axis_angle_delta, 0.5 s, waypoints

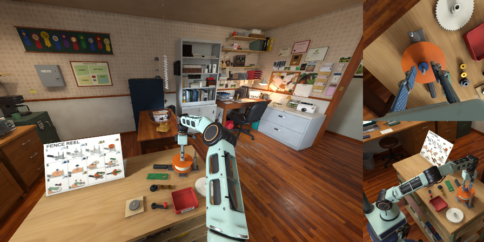R 642 -191 119, 0 0 -100, -91 41 0, 47. Camera 5 98 682, 84 -37 -39, -40 -92 0

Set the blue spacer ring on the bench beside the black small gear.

position: 0.0 0.0 0.0; gripper: 1.8
